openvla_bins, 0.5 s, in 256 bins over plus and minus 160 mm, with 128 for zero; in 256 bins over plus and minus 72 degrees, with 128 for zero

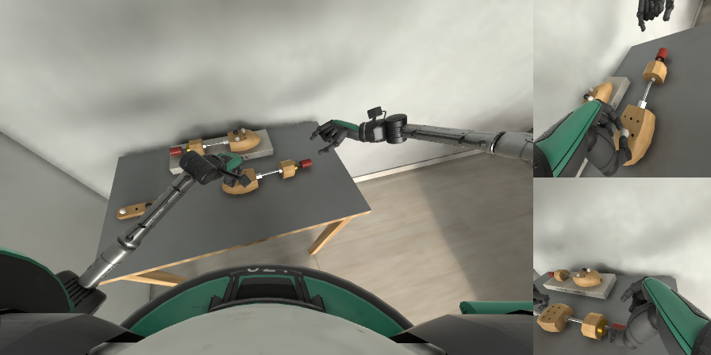R 175 -115 637, -72 54 44, -28 -80 53, 34, tips 15 13 124, 15 80 126, 6 44 74, -10 40 66, -21 39 59. L -101 3 626, 0 53 85, -34 79 -50, 4, tips 18 -33 106, 19 -59 108, 6 -44 64, -10 -42 58, -22 -41 52. Base. Head 0 54. Camera 1392, 0 -55 -83

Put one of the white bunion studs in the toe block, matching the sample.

128 128 128 128 128 128 89 128 128 128 128 128 128 128 128 128 128 128 128 128 128 128 130 130 131 128 128 128 1 128 128 128 128 128 128 128 128 128 128 128 128 128 128 128 128 128 128 128 128
